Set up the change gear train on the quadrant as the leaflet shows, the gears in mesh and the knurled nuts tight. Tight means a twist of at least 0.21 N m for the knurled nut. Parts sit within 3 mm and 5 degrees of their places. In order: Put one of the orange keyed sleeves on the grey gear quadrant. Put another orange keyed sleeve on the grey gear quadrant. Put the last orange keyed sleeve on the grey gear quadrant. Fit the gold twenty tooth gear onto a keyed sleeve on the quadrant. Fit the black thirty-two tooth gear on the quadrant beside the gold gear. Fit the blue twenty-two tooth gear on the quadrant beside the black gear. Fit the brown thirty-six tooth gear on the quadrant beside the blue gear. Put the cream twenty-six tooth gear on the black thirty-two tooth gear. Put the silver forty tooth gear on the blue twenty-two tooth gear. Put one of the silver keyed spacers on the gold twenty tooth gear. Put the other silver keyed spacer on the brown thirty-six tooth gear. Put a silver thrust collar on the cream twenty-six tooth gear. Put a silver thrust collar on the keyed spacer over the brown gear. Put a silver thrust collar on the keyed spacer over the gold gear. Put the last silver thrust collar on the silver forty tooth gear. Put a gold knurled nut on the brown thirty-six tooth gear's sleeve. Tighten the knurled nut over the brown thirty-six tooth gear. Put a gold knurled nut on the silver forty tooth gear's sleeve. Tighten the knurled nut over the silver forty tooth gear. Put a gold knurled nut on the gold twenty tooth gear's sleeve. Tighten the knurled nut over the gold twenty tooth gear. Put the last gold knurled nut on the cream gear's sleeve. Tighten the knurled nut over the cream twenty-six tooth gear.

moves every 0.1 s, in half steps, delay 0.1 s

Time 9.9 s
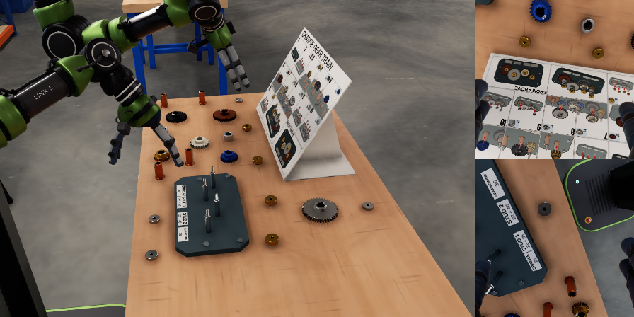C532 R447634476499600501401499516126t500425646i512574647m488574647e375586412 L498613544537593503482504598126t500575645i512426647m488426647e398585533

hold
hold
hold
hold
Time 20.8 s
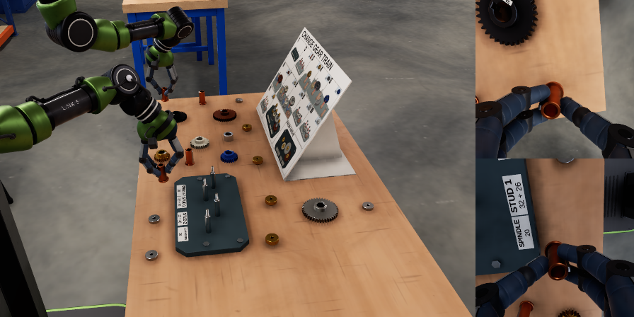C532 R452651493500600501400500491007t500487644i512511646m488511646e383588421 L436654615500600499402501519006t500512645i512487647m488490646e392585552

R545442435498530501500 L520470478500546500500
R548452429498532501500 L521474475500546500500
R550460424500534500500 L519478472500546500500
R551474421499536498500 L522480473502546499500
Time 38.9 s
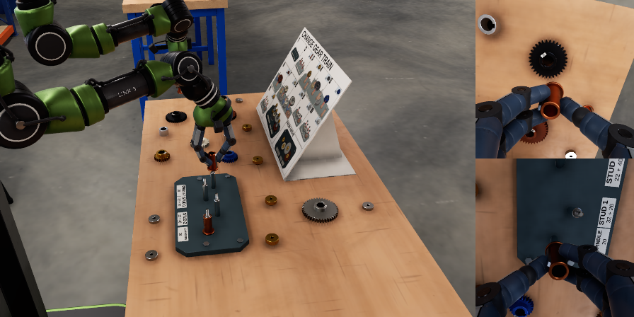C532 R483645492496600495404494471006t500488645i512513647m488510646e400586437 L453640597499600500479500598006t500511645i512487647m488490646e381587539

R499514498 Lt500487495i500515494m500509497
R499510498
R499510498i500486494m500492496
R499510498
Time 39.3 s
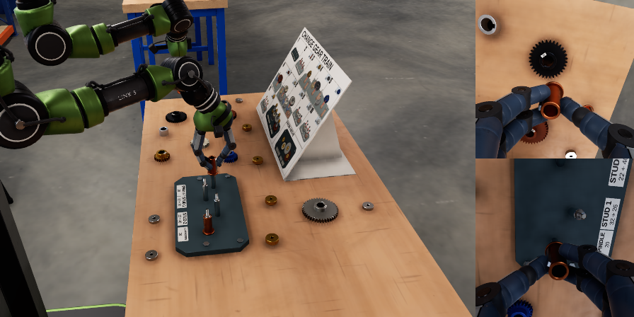C532 R483647492496600495404494471006t500488645i512513647m488510646e401586437 L453640597499600500479500598006t500512645i512487647m488490646e381587539

R499514498
R497522499
R497528499
R495536498
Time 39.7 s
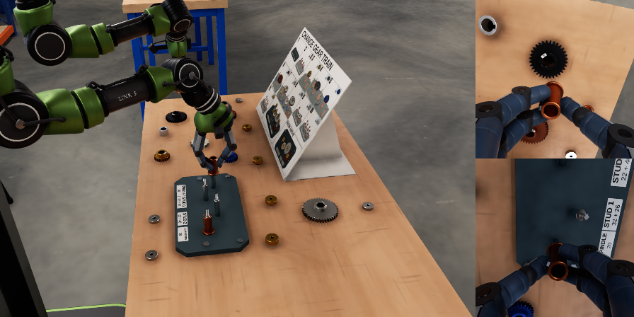C532 R484648492496600495404495471006t500488645i512513647m488509645e401586437 L453640597499600500479500598006t500512645i512487647m488490646e381587539

R494540497
R494542497t500510497i500486495m500494499
R494540497
R495534496t500512495i500487495m500494498
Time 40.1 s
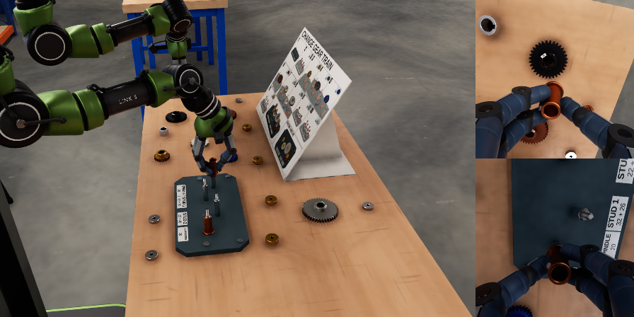C532 R483653493496600495404495471005t500488645i512514647m488508645e401586437 L453640597499600500479500598006t500512645i512487647m488490646e381587539

R497522495
R497516495
R497510495
R497510495
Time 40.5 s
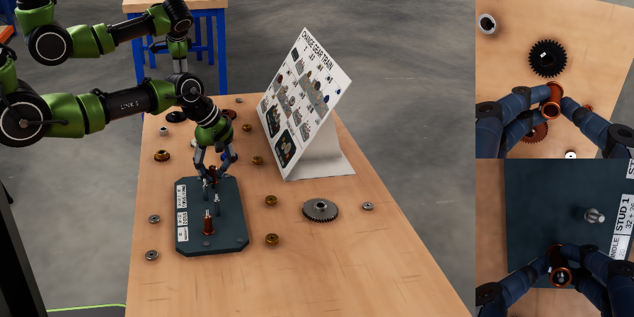C532 R483657493496600495404494471005t500489645i512514647m488508645e401586437 L453640597499600500479500598006t500512645i512487647m488490646e381587539

R497510495
hold
hold
hold
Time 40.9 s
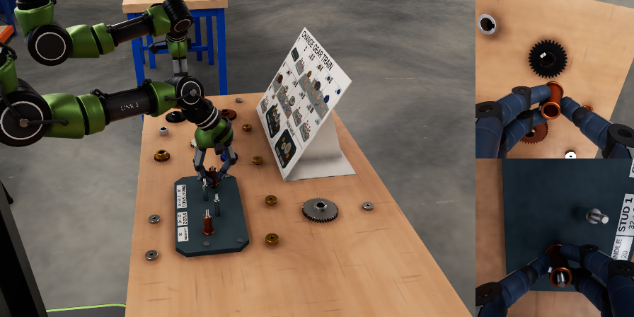C532 R483659493496600495404495471005t500489645i512514647m488507645e402586438 L453640597499600500479500598006t500512645i512487647m488490646e381587539

hold
R497504495
R496506493
R498510492
R498512492
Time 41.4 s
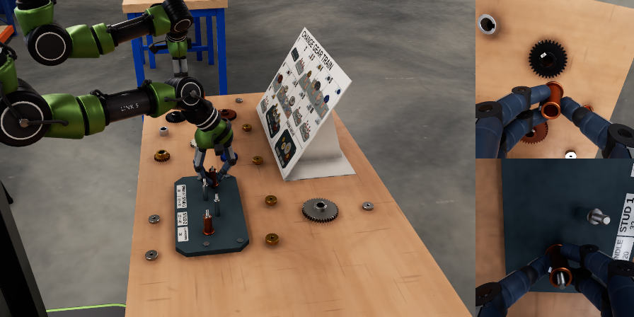C532 R483659493496600495404495471005t500489645i512514647m488507645e402586438 L453640597499600500479500598006t500512645i512487647m488490646e381587539

R498514492
R496514493m500493497
hold
R499508494
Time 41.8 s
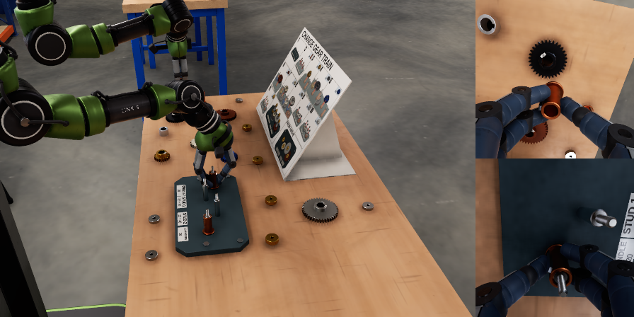C532 R483661493496600495404495471005t500489645i512514647m488507645e402586438 L453640597499600500479500598006t500512645i512487647m488490646e381587539

hold
hold
hold
Rt500509497i500490497m500495498
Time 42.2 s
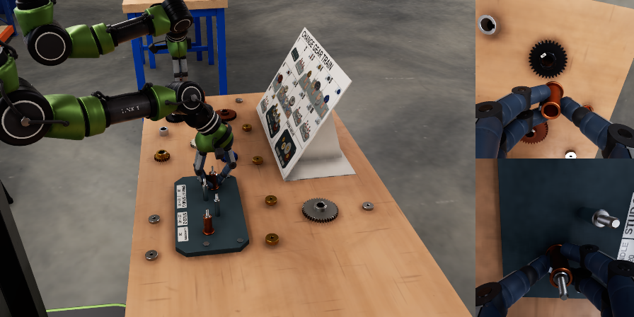C532 R483661493496600495404495471005t500489645i512514647m488507645e402585438 L453640597499600500479500598006t500512645i512487647m488490646e381587539

Rt500503499i500497499m500498499
Rt500499500i500501500m500501500
Rt500498500i500502500m500502500
Rt500497500i500503500m500503500
Rt500496500i500504500m500505500
Rt500487500i500511499m500517501
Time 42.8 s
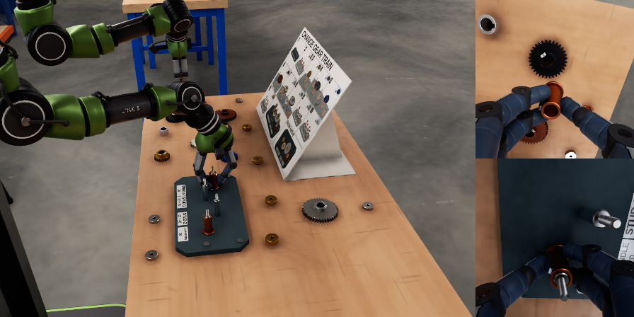C532 R483662493496600495404495471010t500486645i512517648m488509645e402585438 L453640597499600500479500598006t500512645i512487647m488490646e381587539

Rt500486500i500511499m500523501
Ri500508499m500521500
Rm500508500
Ri500501500m500499500
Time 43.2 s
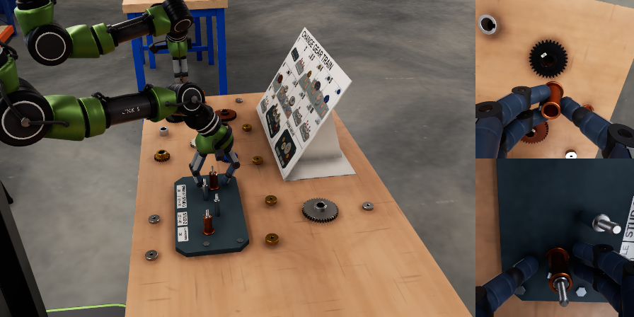C532 R483662492496600495404494471038t500473645i512527647m488529646e402585438 L453640597499600500479500598006t500512645i512487647m488490646e381587539

hold
hold
R497480499
R499456498504500498500 L500498496
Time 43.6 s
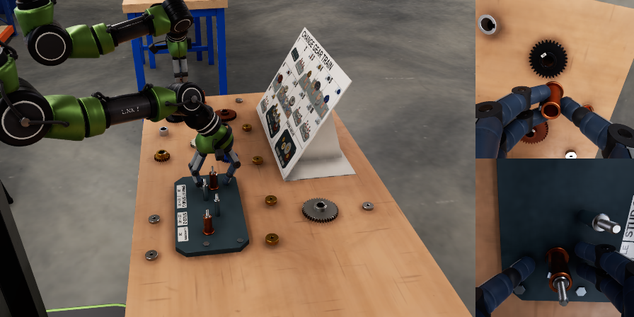C532 R483662492496600495404494471040t500471645i512528647m488528646e402585438 L453640597499600500479500598006t500512645i512487647m488490646e381587539

R497422499506502494500 L503498480500508500500
R496400493508502494500 L506496460500516500500
R496398466508504494500 L512494428500530500500
R498412436507504496500 L517492405500538500500
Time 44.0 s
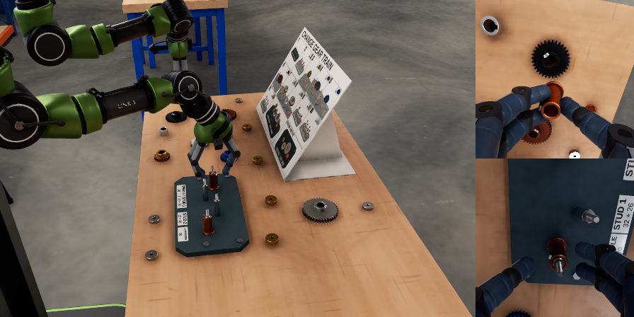C532 R483653492498600497404497471040t500471645i512528647m488528646e399586436 L454640595499600500482500598006t500512645i512487647m488490646e380587538

R500438405504506498500 L522492389498546501500
R500462385502506499500 L525492380498548501500
R499482374500506500500 L528494377498550501500
R497492370500506500500 L529496376498550501500
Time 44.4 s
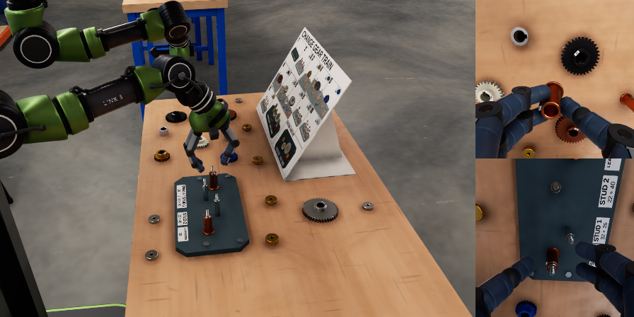C532 R483641480500600500403500474040t500471645i512528647m488528646e393587430 L457639580498600500504500600006t500512645i512487647m488490646e375588535

R495496371500508500500 L528496379496550502500t500488495i500515493m500509496
R494498395 L524496388496548502500
R494498433499506498500 L515496417497534499500
L507498453497520499500
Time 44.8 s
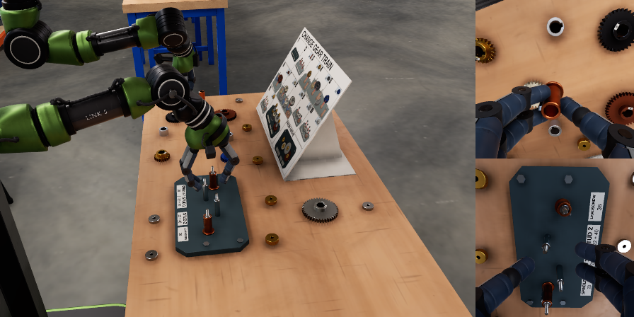C532 R483640460499600501403500478040t500471645i512528647m488528646e385588425 L462639560497600500531501595006t500512645i512487646m488490646e372588535

hold
hold
hold
hold
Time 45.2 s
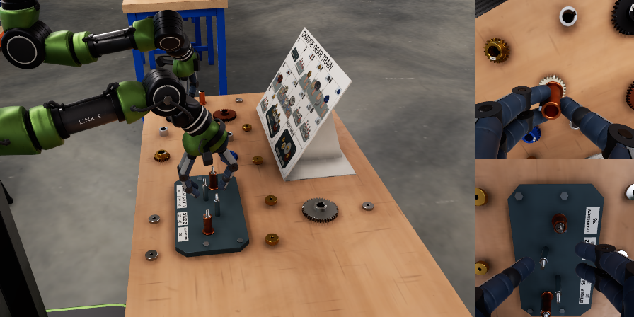C532 R483640457500600501402500479040t500471645i512528647m488528646e384588425 L463639555497600499539502592006t500512645i512487646m488490646e371588535

R497500490500506500500 L501498481500506500500
R498500479500514500500 L504498461500516500500
R497498461500526500500 L512498433500528500500
R499494446500536500500 L518498414498536501500
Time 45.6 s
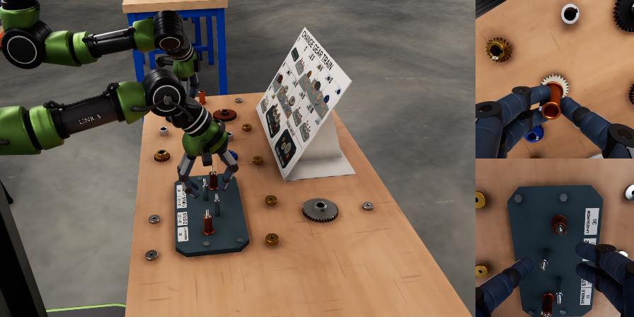C532 R483640455500600500402500482040t500471645i512528647m488528646e383588425 L463639552497600499542502591006t500512645i512488646m488490646e371588535

R502494440500542500500 L523498397498542501500
R503494437500544500500 L526500391498546501500
R502498436498544501500 L526500387498548501500
R500500432498544501500 L524498388498548501500
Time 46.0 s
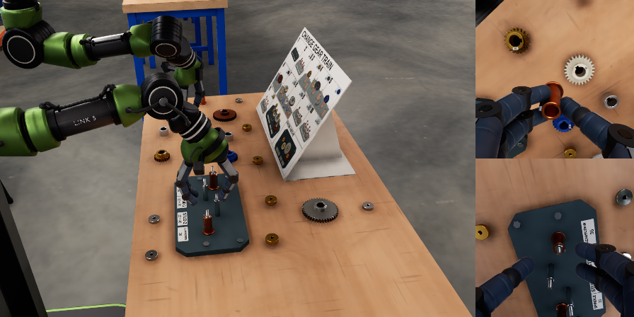C532 R483640447500600501400500502040t500471645i512528647m488528646e382588424 L467639538496600500560502580006t500512645i512488646m488490646e372588536

R499498421497546499500 L522496389496546502500
R501498411499546498500 L522494389496546502500
R499496399499546498500 L522494389496546502500
R499496392500544500500 L522494387498548501500
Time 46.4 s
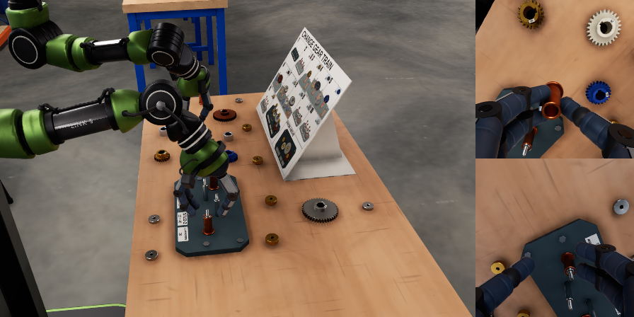C532 R483639435500600500404500527040t500471645i512528647m488528646e381588425 L471639520495600500578504562006t500512645i512488646m488490646e377588535

R499494387498544501500 L522498389498548501500
R500494385498542501500 L522498389498548501500
R499496383498542501500 L522500391496546502500
R498496381498542501500 L521498394496546500500
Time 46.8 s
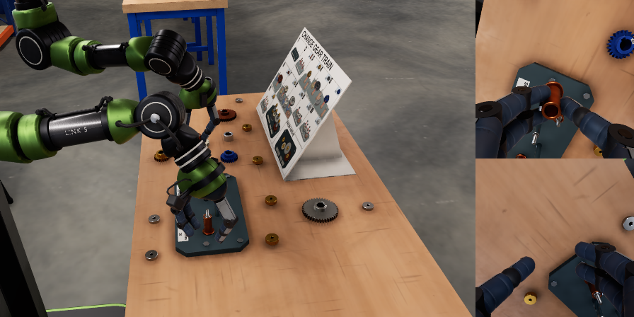C532 R484639418500600501413500549040t500471645i512528647m488528646e382588425 L475638502494600501592505540006t500512645i512488646m488490646e383587531

R497496391497538499500 L519496404497542499500
R493496406497534499500 L515496417497536499500
R496496428497528499500 L513500434498528501500
R497496447500522500500 L511506451498520501500
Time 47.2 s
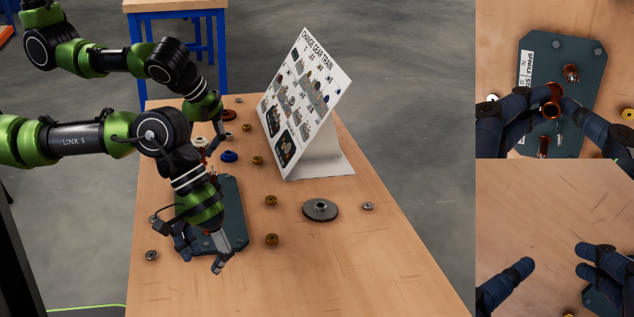C532 R484639400500600501425500566040t500471645i512528647m488528646e385588426 L478638486494600502598505517006t500512645i512488646m488490646e389586527

R499496464500514500500 L505510470498512501500
R499498476498510501500 L501510486
R500498487 L500506496
L497504499
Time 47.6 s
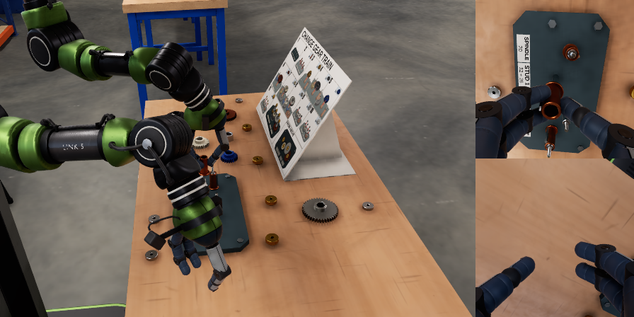C532 R484638393500600501432499574040t500471645i512528647m488528646e387588425 L480639480494600502599506508006t500512645i512488646m488490646e392585524

hold
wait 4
R497498504 L497498504
hold
hold
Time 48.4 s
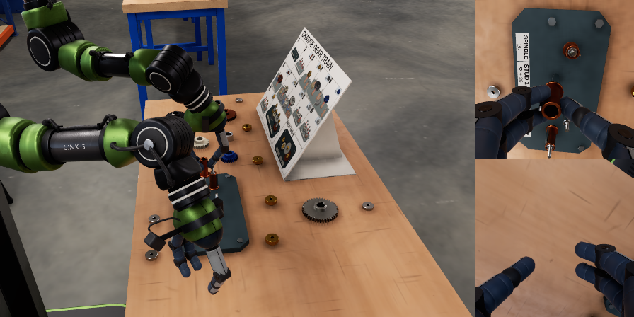C532 R484638392500600500433500574040t500471645i512528647m488528646e388588425 L480640480494600501599506508006t500512645i512488646m488490646e392585524

R497498504 L497498504
hold
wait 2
L497502499
L495504496499500498500
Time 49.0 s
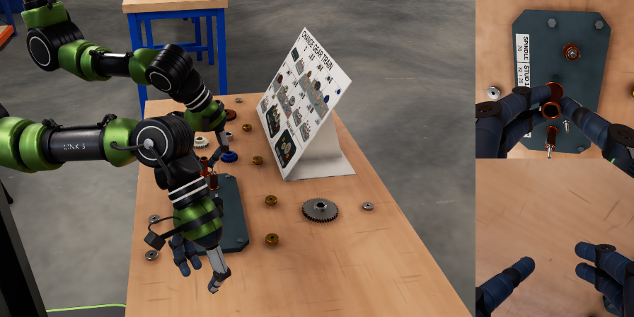C532 R484638392500600500433500574040t500471645i512528647m488528646e388588425 L480640480494600501599506508006t500512645i512488646m488490646e392585524

L497508495
L498514496
L498518501
L498520501
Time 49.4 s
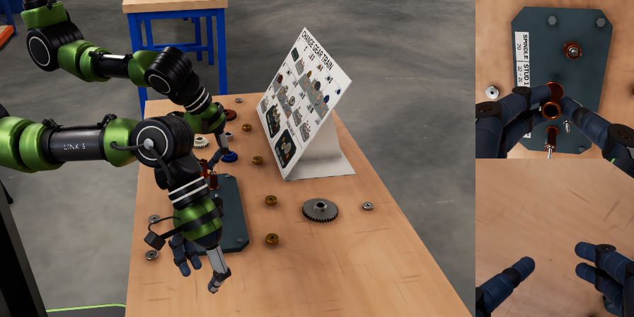C532 R484638392500600500433500574040t500471645i512528647m488528646e388588425 L480642479494600501600506508006t500512645i512488646m488490646e392585524

L496518502
L496516500
L496512500
L496510500
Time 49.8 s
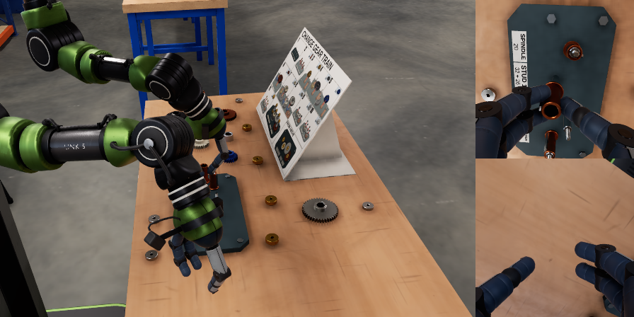C532 R484638392500600500433500574040t500471645i512528647m488528646e388588425 L480645479494600501600506508006t500512645i512488646m488490646e392585524

L496508502
L498506501
L498506501
L498506501
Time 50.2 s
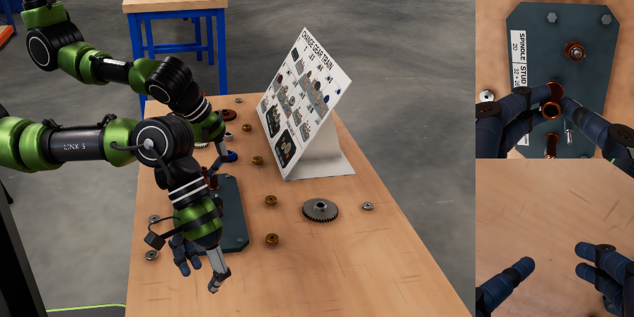C532 R484638392500600500433500574040t500471645i512528647m488528646e388588425 L479646479494600501600506508006t500512645i512488646m488490646e392585524

L498508501
R498498501 L498510501
L498512501
hold
